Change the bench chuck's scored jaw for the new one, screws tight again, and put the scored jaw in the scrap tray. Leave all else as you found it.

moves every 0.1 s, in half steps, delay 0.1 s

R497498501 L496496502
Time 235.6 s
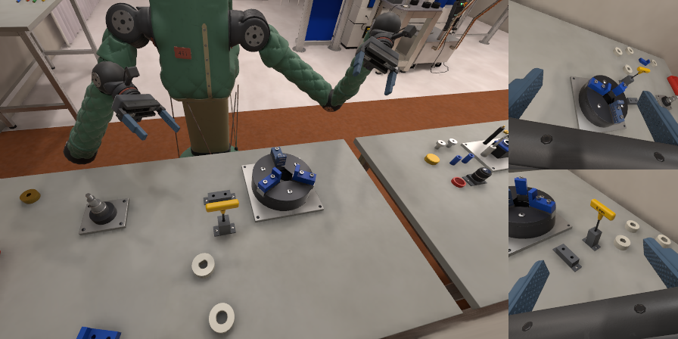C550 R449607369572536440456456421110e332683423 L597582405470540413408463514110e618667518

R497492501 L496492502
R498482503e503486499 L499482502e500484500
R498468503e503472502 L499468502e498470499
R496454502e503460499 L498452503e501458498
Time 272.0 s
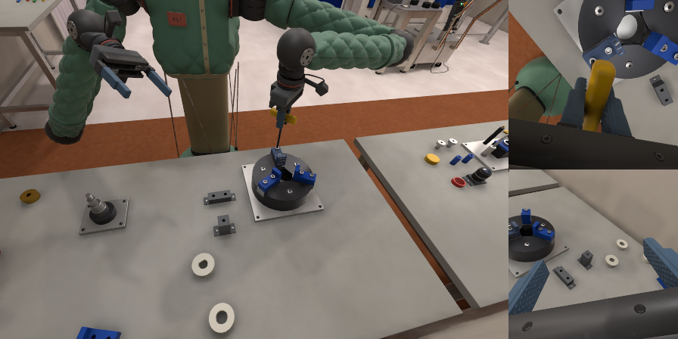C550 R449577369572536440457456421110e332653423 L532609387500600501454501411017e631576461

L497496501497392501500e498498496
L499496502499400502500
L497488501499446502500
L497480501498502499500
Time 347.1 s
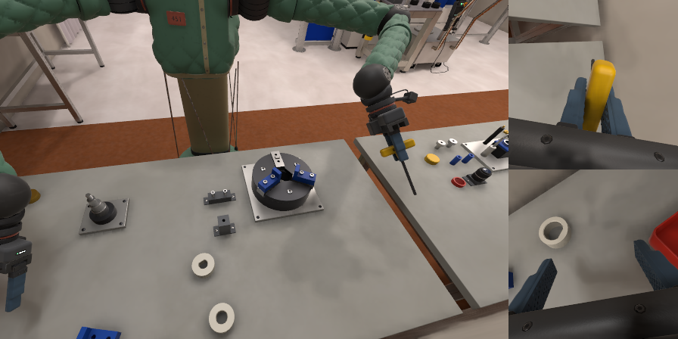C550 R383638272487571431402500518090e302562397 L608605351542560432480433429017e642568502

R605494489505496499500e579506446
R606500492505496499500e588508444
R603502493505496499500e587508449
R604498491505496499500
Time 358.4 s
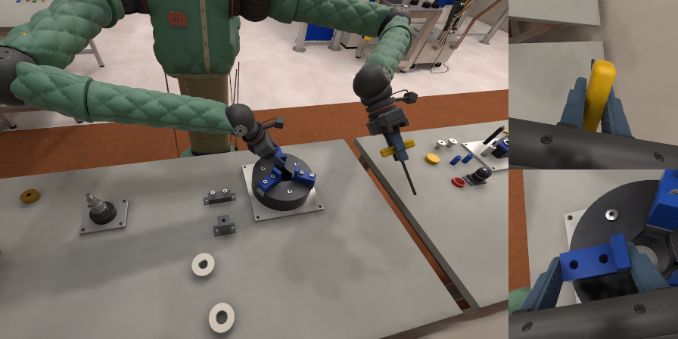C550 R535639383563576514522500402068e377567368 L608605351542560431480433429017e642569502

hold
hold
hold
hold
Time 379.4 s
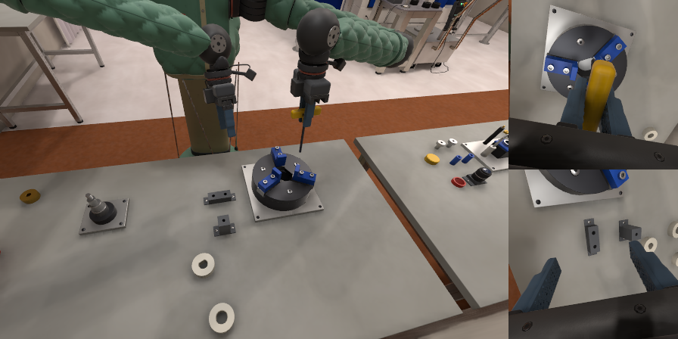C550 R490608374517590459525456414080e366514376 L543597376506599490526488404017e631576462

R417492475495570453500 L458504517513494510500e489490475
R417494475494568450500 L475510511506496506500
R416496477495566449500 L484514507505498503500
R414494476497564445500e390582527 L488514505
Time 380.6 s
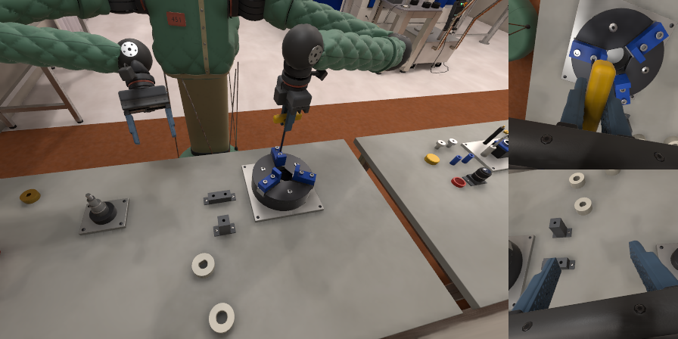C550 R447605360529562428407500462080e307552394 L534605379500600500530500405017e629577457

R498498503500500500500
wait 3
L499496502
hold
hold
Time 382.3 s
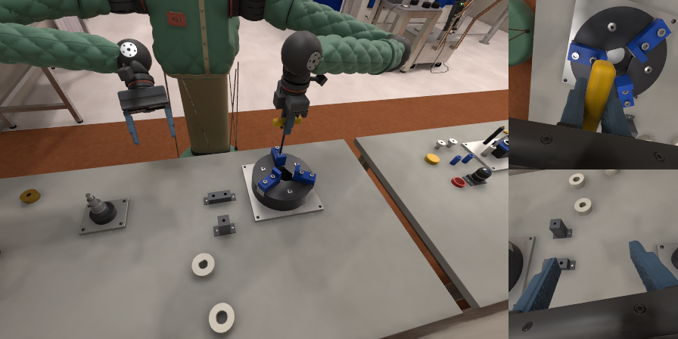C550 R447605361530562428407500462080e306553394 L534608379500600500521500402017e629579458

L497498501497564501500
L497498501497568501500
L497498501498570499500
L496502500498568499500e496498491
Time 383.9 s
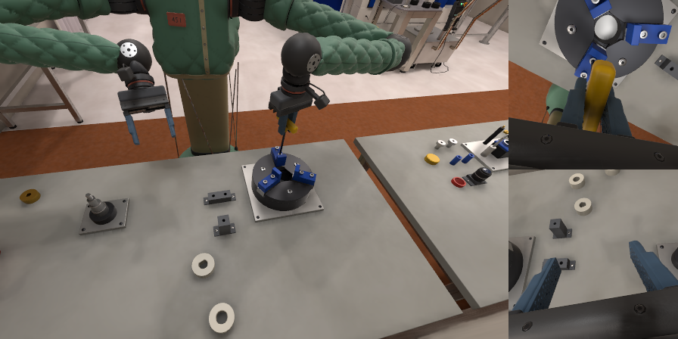C550 R447605360529562428407500462080e306553394 L534609379500600500411500455017e629578458

L496498502500612500500e494496490
L496498502500610500500
L498498503500608500500
L498498503500608500500
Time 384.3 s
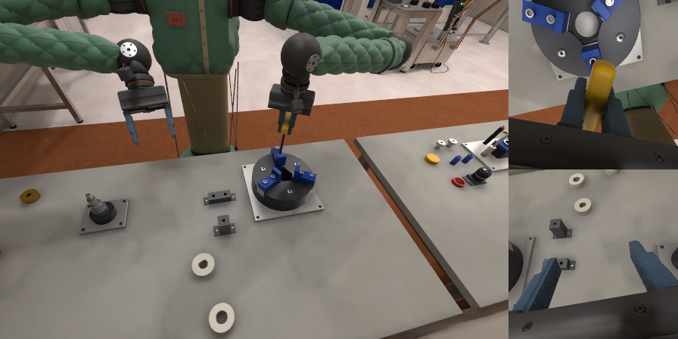C550 R447605360530562428407500462080e306553394 L534609379500600500407500536017e629577458

L496498502502608501500
L496498502502610501500e496498491
L498498503502612501500
L498498503500612500500
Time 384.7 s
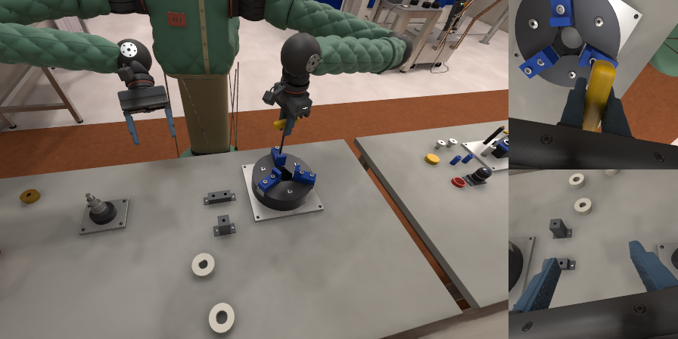C550 R447605360530562428407500462080e306553394 L534609379500600500463500593017e629577458

L498498503500610500500
L498498503500610500500
L498498503500612500500
L499498502501612498500e496500491
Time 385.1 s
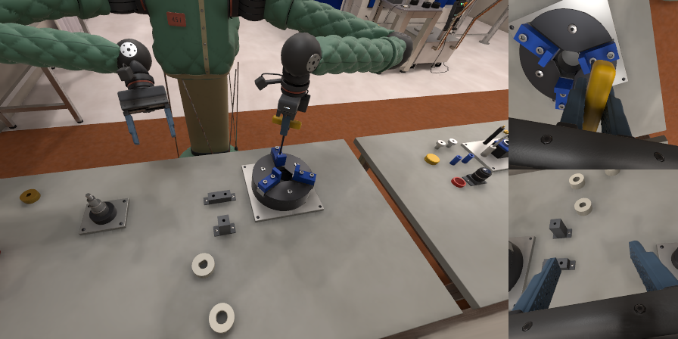C550 R447605360530562428407500462080e306553394 L534609380500600499544501590017e630577459

L497498501501608498500
L499498502501608498500
L499498502500612500500e497498494
L499498502500612500500
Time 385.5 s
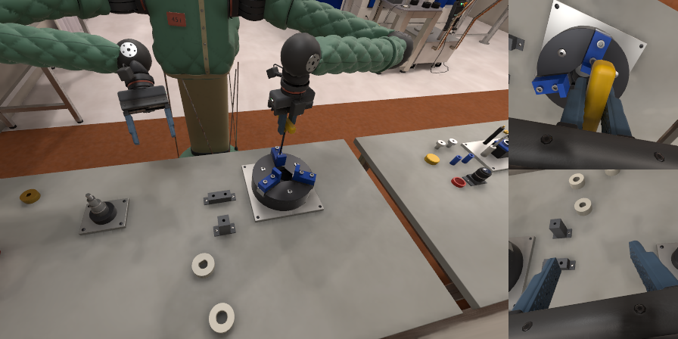C550 R447605360530562428407500462080e306553394 L534609380500600500596500529017e630576458

L499498502500612500500
L497498501500610500500
L497498501500600500500
L496490502498554499500
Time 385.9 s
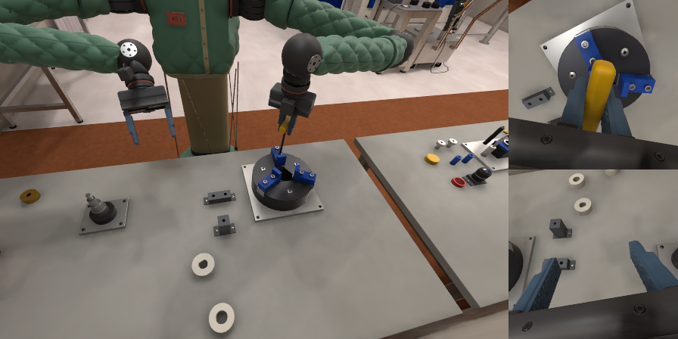C550 R447605360529562428407500462080e306553394 L534609379500600500586500449017e630576459

L498482503498500499500
L498482503500446500500e498494492
L496490502500410500500e494496487
L497496501500396500500e494504490
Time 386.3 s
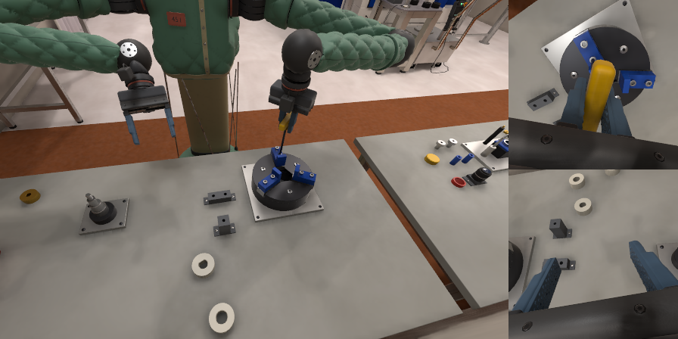C550 R447605360530562428407500462080e306553394 L534607380500600500592500460017e630575458

L497498501500394500500
L498496503500392500500
L498496503500392500500
L496496502500396500500
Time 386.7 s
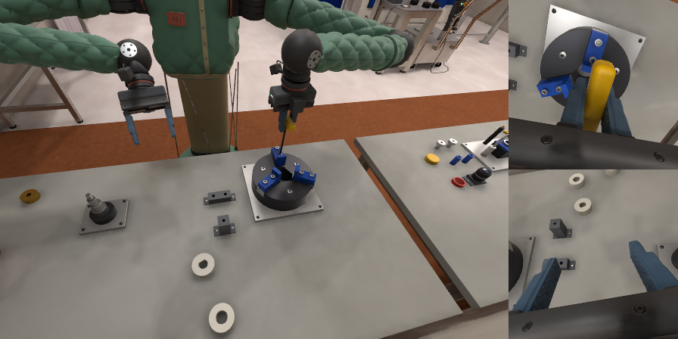C550 R447605360529562428407500462080e306553394 L534607380500600500593500538017e630575458

L496496502500394500500e494502490
L497496501500394500500
L497496501500392500500
L496498502500392500500
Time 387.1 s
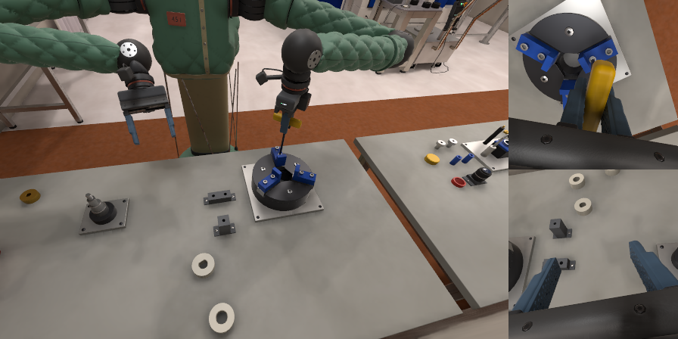C550 R447605360530562428407500462080e306553394 L534607380500600500538500593017e629575458

L496496502500392500500e494500490
L497496501500394500500
L497496501500392500500
L499496502500394500500
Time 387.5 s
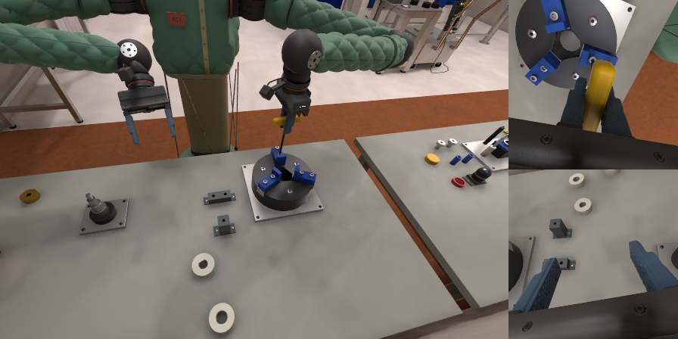C550 R447605360530562428407500462080e306553394 L533607379500600501459499591017e629575458

L499496502500394500500
L497496501500392500500
L496498502501392498500e496502491
L496498502501392498500
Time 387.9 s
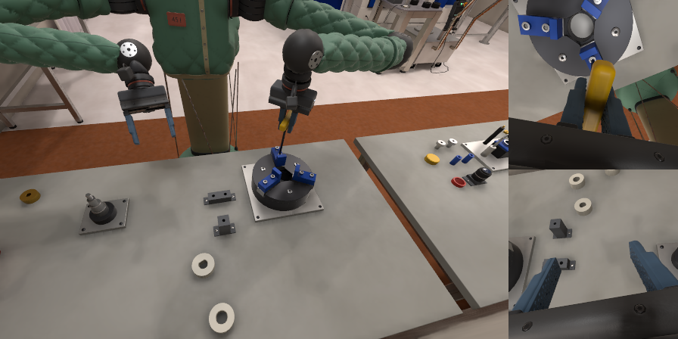C550 R447605360529562428407500462080e306553394 L534607379499600500406499533017e629577458

L499496502498394499500
L499496502500394500500
L499496502500394500500
L497496501501392498500
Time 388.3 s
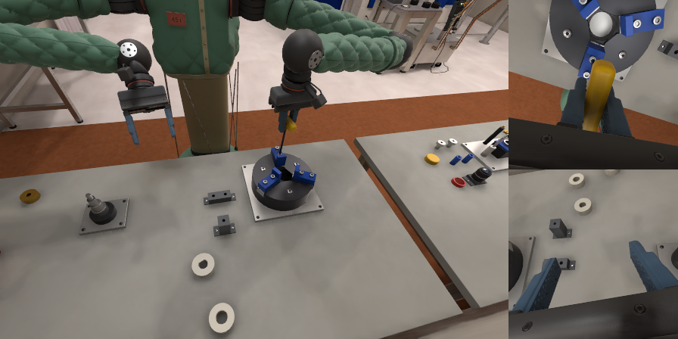C550 R447605360529562428407500462080e306553394 L534607379499600500410499456017e629577458

L496496502501392498500e498502492
L498496503500392500500
L499496502500398500500
L499502502500438500500
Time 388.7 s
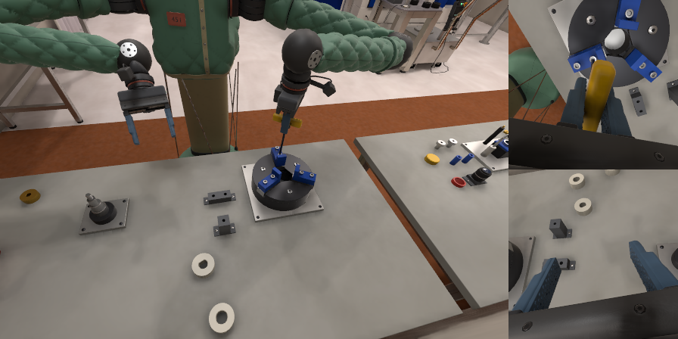C550 R447605360530562428407500462080e306553394 L534607379500600500471500404017e629577458

L499504502
L498506503
L496506502500500500500
hold
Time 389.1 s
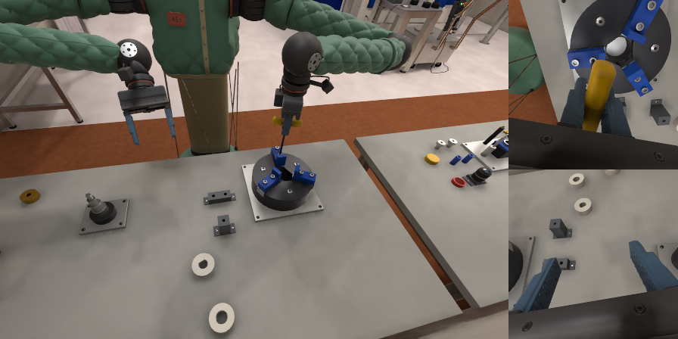C550 R447605360529562428407500462080e306553394 L534609379500600500488500401017e629578458

hold
hold
L497498501500546500500
L497498501500590500500
L497498501500608500500e496498491
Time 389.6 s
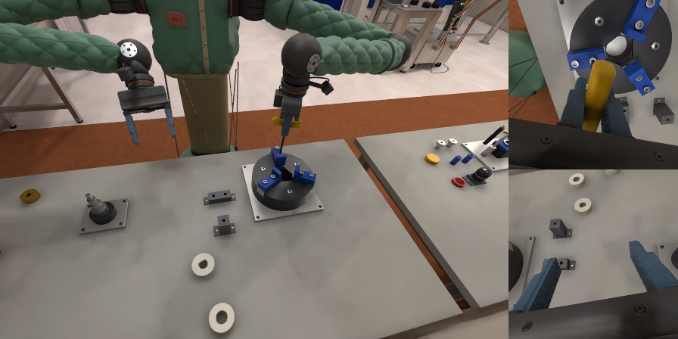C550 R447605360530562428407500462080e306553394 L534609379500600500475500403017e629578458

L498498503499610502500
L498498503499606502500
L496498502500608500500
L496498502500610500500e494500490
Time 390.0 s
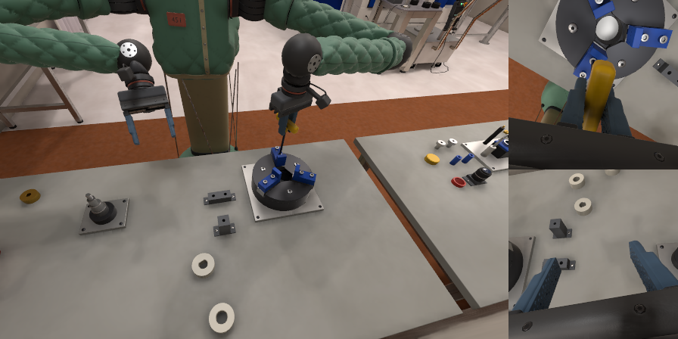C550 R447605360529562428407500462080e306553394 L534609379500600500413499451017e630577459

L496498502500606500500
L496498502500608500500
L498498503500610500500
L498498503502608501500e499500495
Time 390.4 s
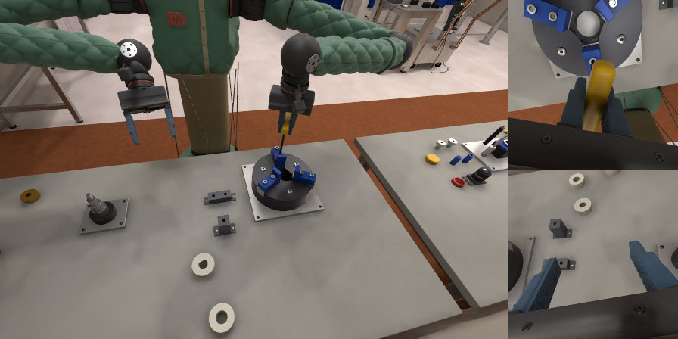C550 R447605360529562428407500462080e306553394 L534609379500600500405500531017e629577458

L498498503502608501500
L498498503500610500500
L498498503500610500500
L498498503502608501500e494498490
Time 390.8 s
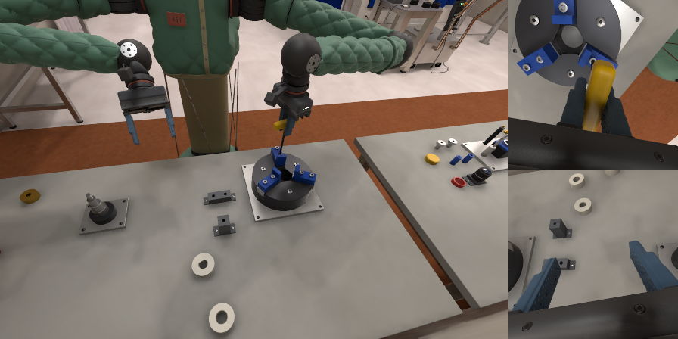C550 R447605360530562428407500462080e306553394 L534609379500600500458500591017e630576458

L499498502503606499500
L498500503500608500500
L498500503500608500500
L499500502501608498500
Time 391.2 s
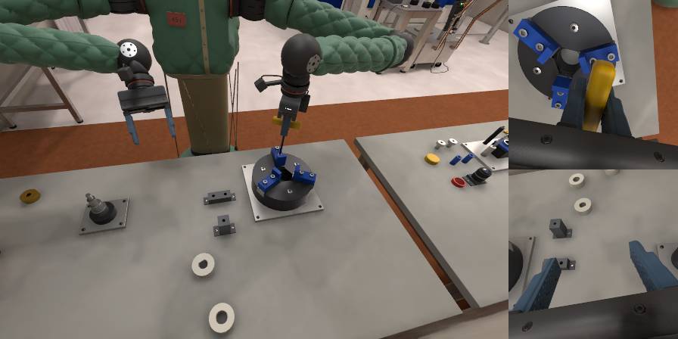C550 R447605360530562428407500462080e306553394 L534609380500600500537500593017e630576459

L499500502501610498500e496500491
L499500502500608500500
L499500502500610500500
L499500502501610498500
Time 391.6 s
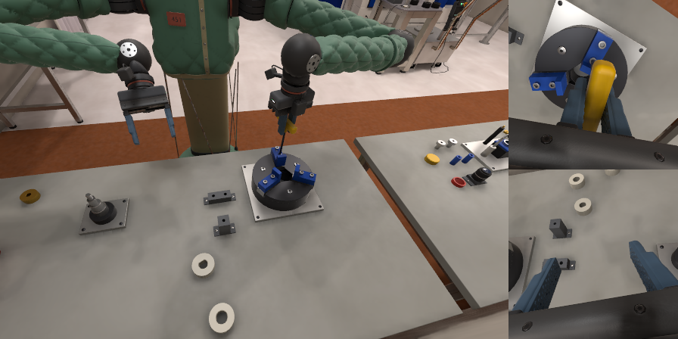C550 R447605360530562428407500462080e306553394 L534609380500600500593500536017e630575459

L499500502501610498500e496498491
L499500502500606500500
L499498502500598500500
L499490502500554500500
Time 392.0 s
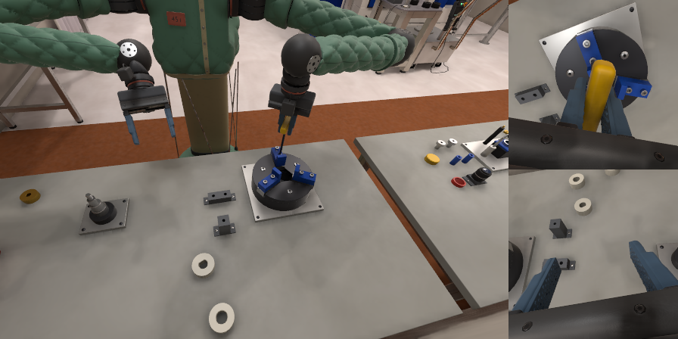C550 R447605360530562428407500462080e306553394 L534609379500600500590500457017e630574459

L499484502500500500500
L498484503501446498500
L496490502499410497500
L496494502498396499500e494502490
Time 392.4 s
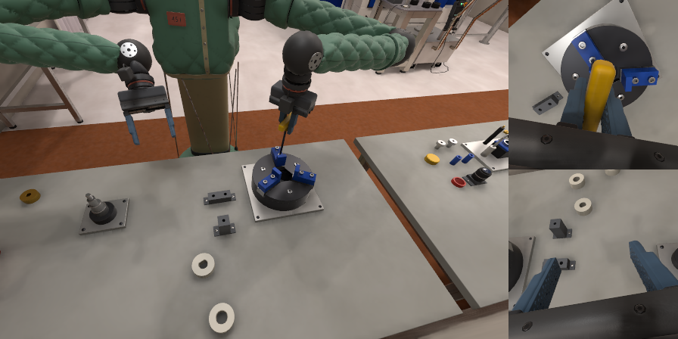C550 R447605360529562428407500462080e306553394 L534608380500600500587500451017e630574458

L496496502500396500500
L499496502500394500500
L497498501500392500500
L496496502500394500500e494504490
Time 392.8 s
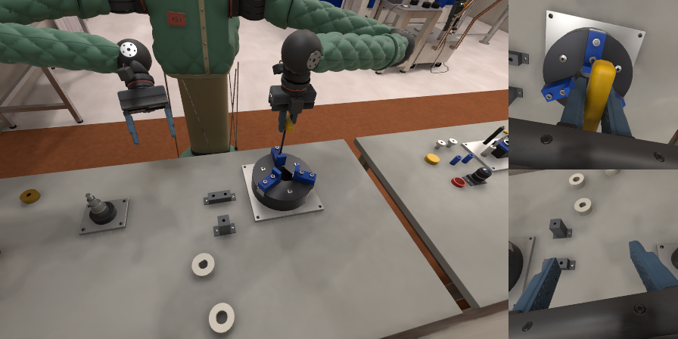C550 R447605360530562428407500462080e306553394 L534607380501600500596499529017e630574458

L496496502500394500500
L496496502500396500500
L496496502500394500500
L497496501500394500500e499502495
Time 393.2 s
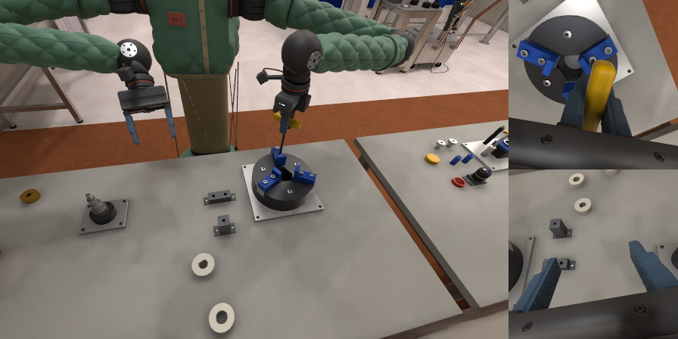C550 R447605360530562428407500462080e306553394 L534607380500600501546499589017e630575458

L497496501500394500500
L499496502498394499500
L499496502498394499500
L497496501500392500500
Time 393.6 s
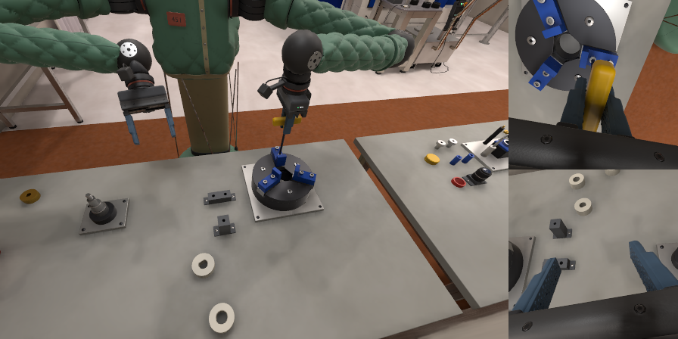C550 R447605360530562428407500462080e306553394 L534607379500600500469500595017e630575458

L496498502500392500500e494502490
L496498502500392500500
L499496502500394500500
L499496502500396500500
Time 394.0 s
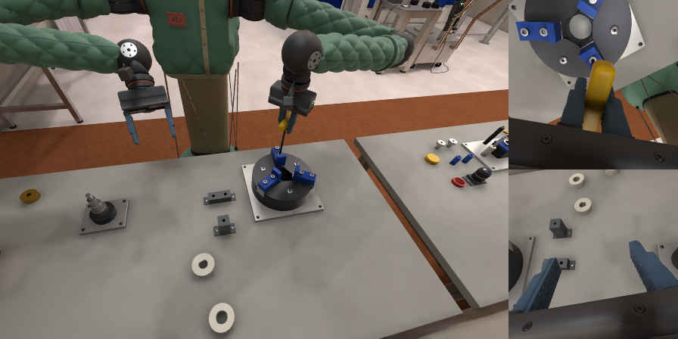C550 R447605360530562428407500462080e306553394 L534607379500600500409500542017e630575458

L499496502501394498500e496500491
L497496501501392498500
L497496501500394500500
L498498503500394500500
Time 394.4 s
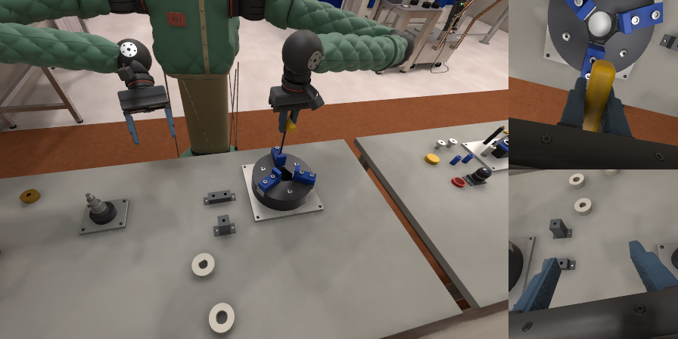C550 R447605360529562428407500462080e306553394 L534607379500600500407500464017e629575458

L498496503500392500500
L499496502500392500500
L499496502500400500500e497502494
L496500502500438500500
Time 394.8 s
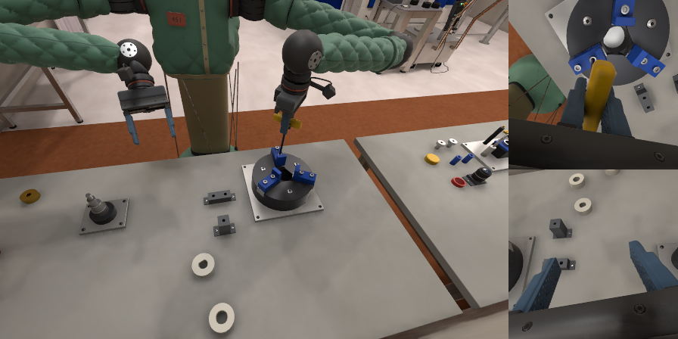C550 R447605360529562428407500462080e306553394 L534607379500600500461500408017e629577458

L496504502
L497508501
L499506502
hold
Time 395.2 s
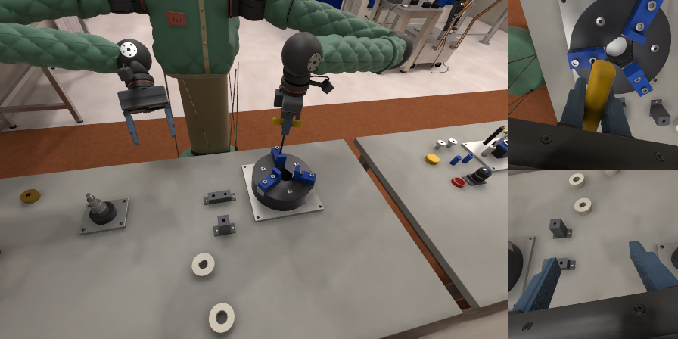C550 R447605360530562428407500462080e306553394 L534609379500600500488500401017e630577458

hold
L497500501500544500500
L497500501500590500500
L496500502500610500500
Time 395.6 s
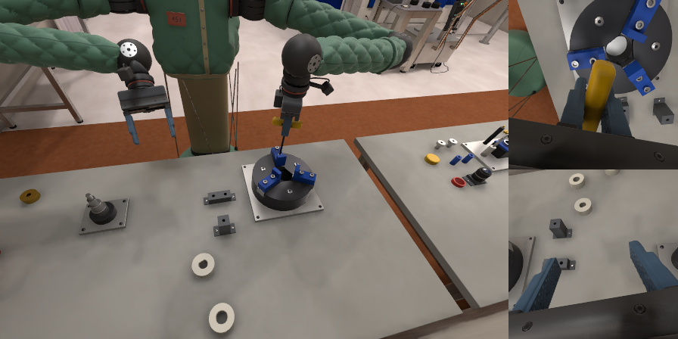C550 R447605361530562428407500462080e306553394 L534609379500600500476500403017e630577459

L496500502498610499500e499500495
L496500502500608500500
L497500501500608500500
L496500502500610500500
